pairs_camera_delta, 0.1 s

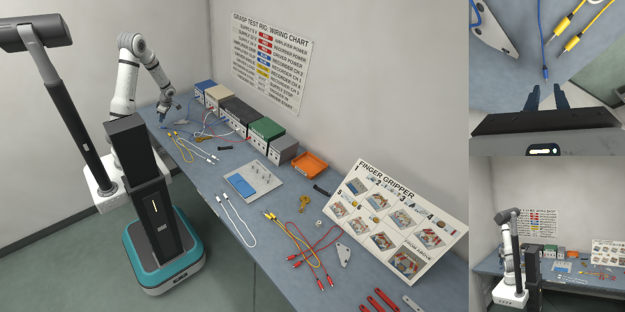R -456 -235 1623, -34 64 69, -20 66 -72, 28. Base. Camera 1015, 1 -73 -68

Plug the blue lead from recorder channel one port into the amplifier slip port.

position x=-1 y=+9 z=+10 rotation rx=+0.0 ry=+0.1 rz=+0.1 | base forward=+0 left=+0 turn_left=+0.0
